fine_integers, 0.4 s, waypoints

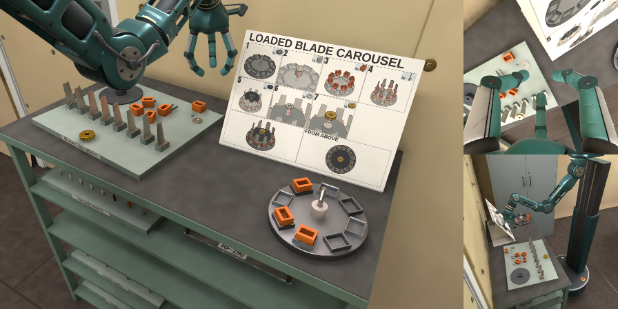R 589 -124 196, 3 -7 -100, -95 -32 0, 46, tips 0 -32 153, 27 15 153, -27 16 152. Base. Camera -165 -396 523, 77 22 -59, 30 -95 4
58921,-12388,19611,25137,-18127,1004,4622,0,-3156,15281,2682,1548,15255,-2745,1585,15193,0,0,0

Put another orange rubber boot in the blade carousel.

64007,-6582,17307,25020,-18646,673,4596,0,-3154,15286,2678,1531,15261,-2836,1618,15184,-1,1,-1
